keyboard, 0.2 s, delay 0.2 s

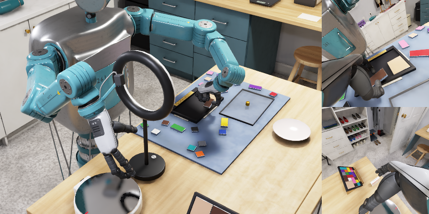R -79 681 799, 56 75 34, -5 44 -90, 96, tips 15 -12 123, 21 106 124, 4 106 125. L 181 966 1421, 8 99 15, 89 -1 -46, 13, tips 17 -27 107, 17 -65 108, 6 -45 62. Base. Camera 1010, -1 57 82, 100 1 0

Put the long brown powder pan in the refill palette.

L> f1 w1 x13
